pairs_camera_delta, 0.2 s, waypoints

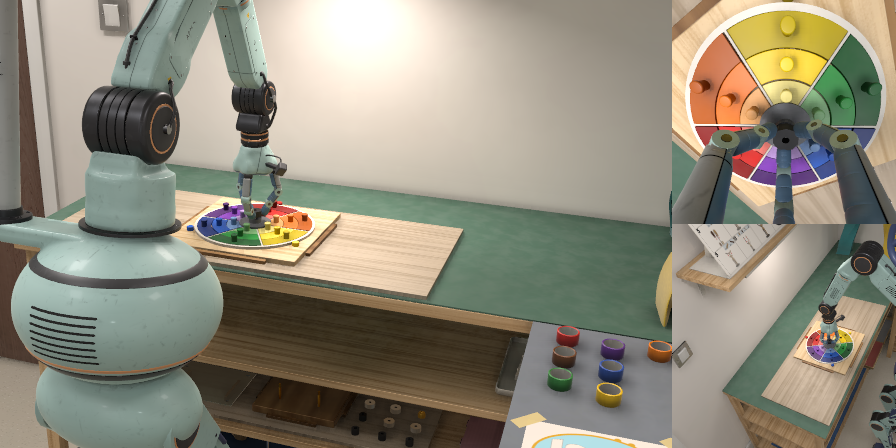R -175 -32 1929, -2 93 36, -98 6 -20, 23, tips 0 -17 146, 17 11 146, -18 10 146. Base. Camera 734, 2 -93 -36

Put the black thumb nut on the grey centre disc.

position x=+0 y=+2 z=+0 rotation rx=-0.6 ry=+25.6 rz=+10.0 grip=-15 thumb thumb_x=+1 thumb_y=+11 thumb_z=-5 index index_x=-15 index_y=-9 index_z=-8 middle middle_x=+11 middle_y=-6 middle_z=-5 | base forward=-1 left=+0 turn_left=+0.0
